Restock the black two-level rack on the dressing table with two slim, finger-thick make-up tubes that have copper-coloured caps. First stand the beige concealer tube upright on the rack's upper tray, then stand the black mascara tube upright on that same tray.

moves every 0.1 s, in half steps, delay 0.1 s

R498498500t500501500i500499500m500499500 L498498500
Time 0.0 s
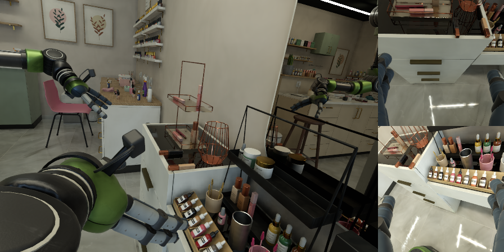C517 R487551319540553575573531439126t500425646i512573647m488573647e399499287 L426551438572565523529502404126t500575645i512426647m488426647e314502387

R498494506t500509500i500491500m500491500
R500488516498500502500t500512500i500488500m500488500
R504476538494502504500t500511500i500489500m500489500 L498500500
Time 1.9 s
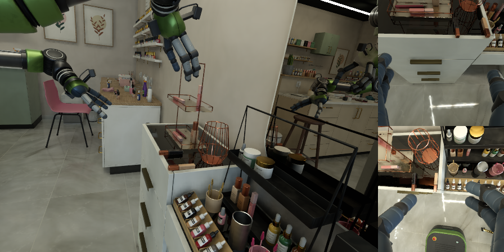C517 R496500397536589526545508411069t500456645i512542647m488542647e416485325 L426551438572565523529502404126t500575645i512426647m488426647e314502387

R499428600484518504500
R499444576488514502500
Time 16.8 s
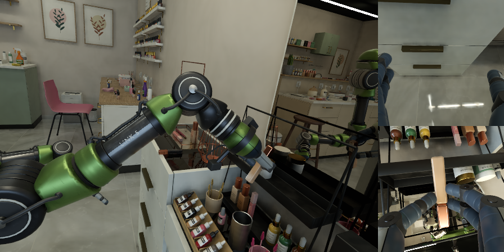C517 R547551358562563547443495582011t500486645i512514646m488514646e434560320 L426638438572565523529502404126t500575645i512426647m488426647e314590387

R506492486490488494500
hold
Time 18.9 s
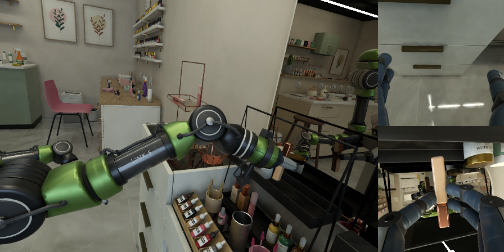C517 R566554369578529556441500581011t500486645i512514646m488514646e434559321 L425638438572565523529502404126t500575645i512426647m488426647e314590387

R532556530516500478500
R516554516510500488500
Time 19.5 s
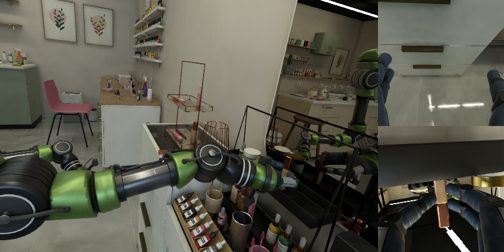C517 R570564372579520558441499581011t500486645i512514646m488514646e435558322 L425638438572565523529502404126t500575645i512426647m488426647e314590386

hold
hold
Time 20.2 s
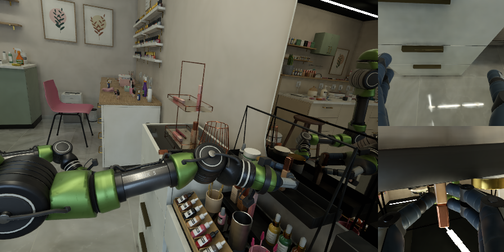C517 R570564372579520558441499581014t500484645i512516646m488516646e435558322 L425638438572565523529502404126t500575645i512426647m488426647e314590387

Rt500496500i500504500m500504500
Rt500494500i500505500m500505500
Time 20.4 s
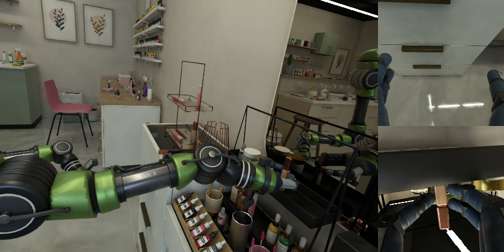C517 R570565372579520558441499581019t500482645i512518646m488518646e435558322 L426638438572565523529502404126t500575645i512426647m488426647e314590387

hold
hold
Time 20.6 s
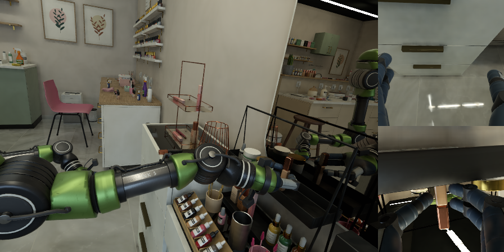C517 R570565372579520558441499581026t500478645i512521646m488521646e435558322 L425638438572565523529502404126t500575645i512426647m488426647e314590387

hold
R496498498t500495500i500505500m500505500
R486496490
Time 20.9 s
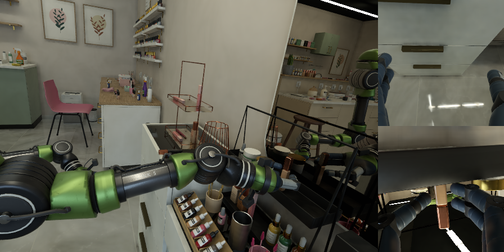C517 R570565372579520558441499581028t500477645i512522646m488522646e435558322 L425638438572565523529502404126t500575645i512426647m488426647e314590387

R476492482
R468490476
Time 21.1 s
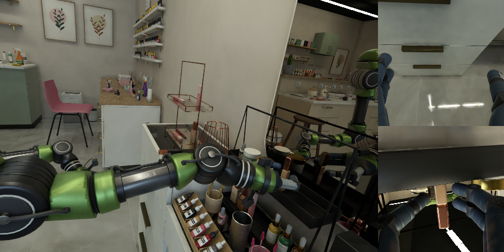C517 R569564371579520558441499581034t500474645i512525646m488525646e433560321 L426638438572565523529502404126t500575645i512426647m488426647e314590387

R466490474
R474494482
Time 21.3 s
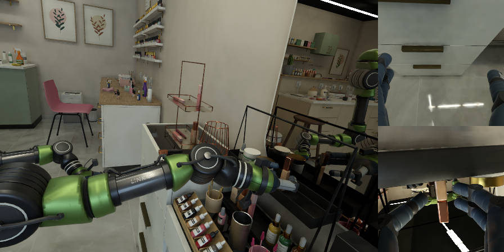C517 R566564369579520558441499581035t500473645i512526647m488526646e431564319 L425638438572565523529502404126t500575645i512426647m488426647e314590387

hold
R494496498
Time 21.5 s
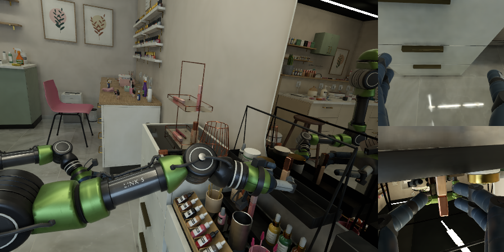C517 R564563367579520558441499581035t500473645i512526647m488526646e429565319 L425638438572565523529502404126t500575645i512426647m488426647e314590387

hold
hold
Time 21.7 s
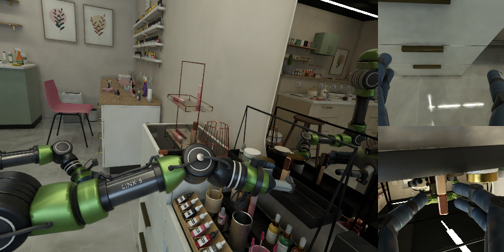C517 R563563367579520558441499581035t500473645i512526647m488526646e429565319 L426638438572565523529502404126t500575645i512426647m488426647e314590387

hold
hold
R498498498
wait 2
R488494496506500500500
R476488498512504502500
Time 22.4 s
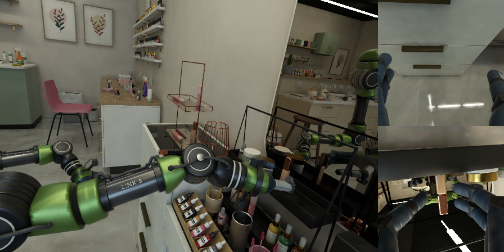C517 R563563367579520558441499581035t500473645i512526647m488526646e429566318 L426638438572565523529502404126t500575645i512426647m488426647e314590387

R458482504528508508500
R442474514544514512500
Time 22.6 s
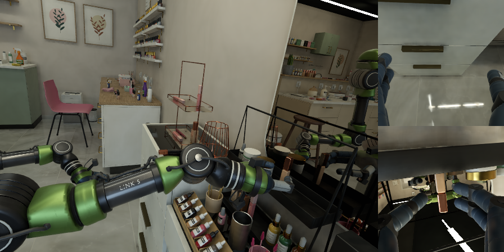C517 R561562367580518557442495582035t500473645i512526647m488526646e426568318 L426638438572565523529502404126t500575645i512426647m488426647e314590387

R426474527560520518500
R418474535570524523500
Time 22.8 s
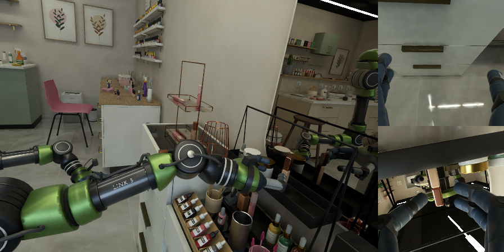C517 R556560368582513556447481582035t500473645i512526647m488526646e422570319 L425638438572565523529502404126t500575645i512426647m488426647e314590387

R414478543574528527500
R414484547574530533500
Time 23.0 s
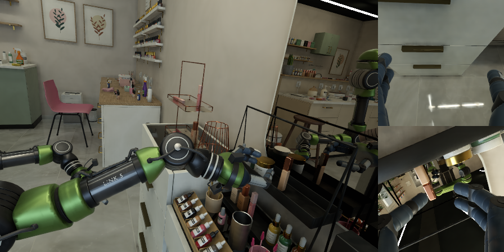C517 R547557373586506550458454578035t500473645i512526647m488526646e418573321 L425638438572565523529502404126t500575645i512426647m488426647e314590387

R412492551572534537500
R410500555568536539500
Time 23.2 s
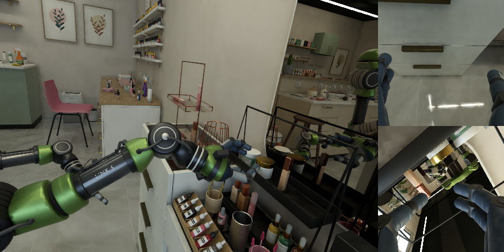C517 R540556377590505543471433569035t500473645i512526647m488526646e415574324 L425638438572565523529502404126t500575645i512426647m488426647e314590387

R406506563564540544500
R405510569560542548500
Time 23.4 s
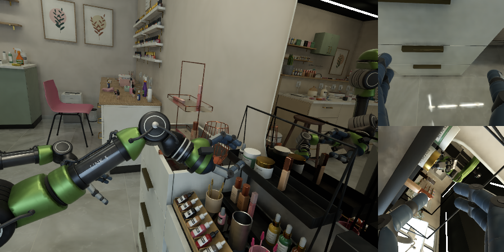C517 R532557382594509533488418556035t500473645i512526647m488526646e413573327 L425638438572565523529502404126t500575645i512426647m488426647e314590387

R401514577556544550500
R397518583554546552500
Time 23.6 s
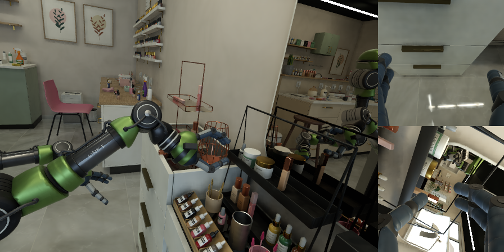C517 R523558388596518523507409541035t500473645i512526647m488526646e412572333 L425638438572565523529502404126t500575645i512426647m488426647e314590387

R397518591550548552500
R397516597548550554500
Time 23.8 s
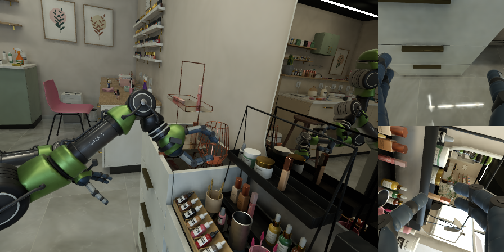C517 R517560393595526516521406528036t500473645i512526647m488526646e412568339 L425638438572565523529502404126t500575645i512426647m488426647e314590387

R403516601548550552500
R411516601548552552500
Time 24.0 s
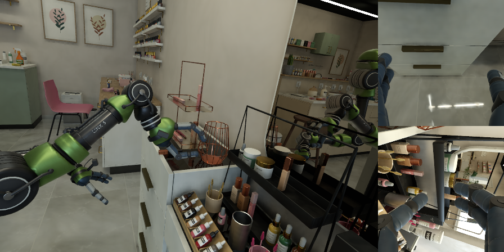C517 R506562404590542504542410504036t500473645i512526647m488526646e412563346 L425638438572565523529502404126t500575645i512426647m488426647e314590387

R425520595548552550500
R435524589550554548500
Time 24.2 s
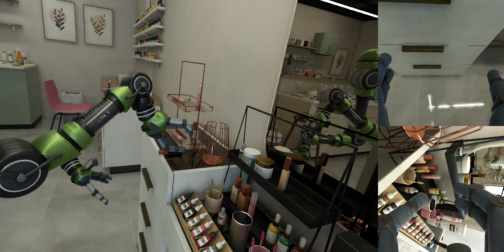C517 R498565413583555497554418484036t500473645i512526647m488526646e413558351 L425638438572565523529502404126t500575645i512426647m488426647e314590387

R445528580550554548500
R453532574550554548500
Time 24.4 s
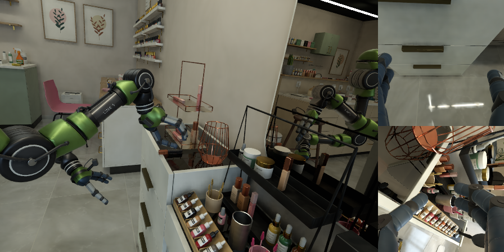C517 R493568420574567493560430462036t500473645i512526647m488526646e414553355 L425638438572565523529502404126t500575645i512426647m488426647e314590387

R459534566550554548500
R462536560550556548500
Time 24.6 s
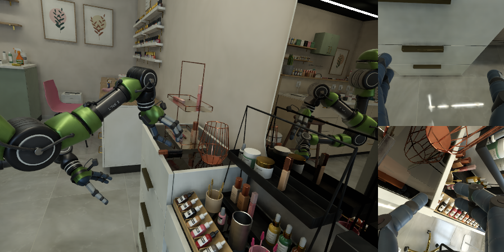C517 R489571427562578492561445443036t500473645i512526647m488526646e416549357 L425638438572565523529502404126t500575645i512426647m488426647e314590387

R466536556548556550500
R472534554546554550500
